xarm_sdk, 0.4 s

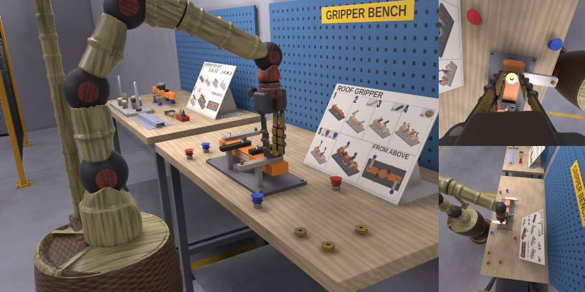R 532 -42 123, 0 0 -100, -98 -20 0, 35. Base. Camera -117 -1114 521, 39 88 -29, 90 -43 -8
arm.set_servo_cartesian([531.8, -41.8, 122.6, 179.9, -0.1, -78.3])
arm.set_gripper_position(225)
base.move(0.0, 0.0, 0.0)

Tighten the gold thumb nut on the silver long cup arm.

arm.set_servo_cartesian([529.4, -43.8, 122.8, 179.8, -0.1, -25.0])
